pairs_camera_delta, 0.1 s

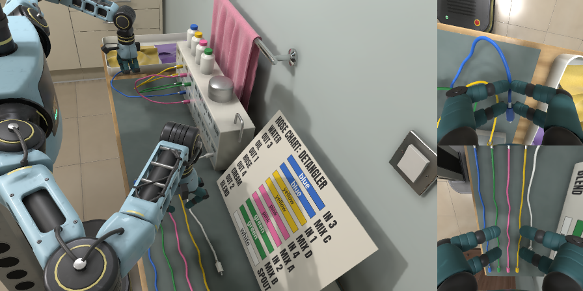R -100 147 817, -10 71 69, 94 -17 31, 24, tips 19 -20 109, 19 20 109, -19 20 109, -19 -20 109. L -352 -283 1299, -13 72 68, -47 -65 59, 0, tips 19 7 109, 19 -8 109, -19 -12 109, -19 12 109. Base. Camera 1590, 10 -71 -69

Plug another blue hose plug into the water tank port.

R: position x=+0 y=+0 z=+0 thumb thumb_x=+0 thumb_y=+0 thumb_z=+0 index index_x=+0 index_y=+1 index_z=-1 middle middle_x=+0 middle_y=+0 middle_z=+0 ring ring_x=+0 ring_y=-1 ring_z=-1 | L: position x=+45 y=-29 z=-21 rotation rx=-0.5 ry=+4.6 rz=+3.9 thumb thumb_x=+0 thumb_y=-5 thumb_z=-4 index index_x=+0 index_y=+7 index_z=-5 middle middle_x=+0 middle_y=+7 middle_z=-4 ring ring_x=+0 ring_y=-7 ring_z=-4 | base forward=+0 left=+0 turn_left=+0.0
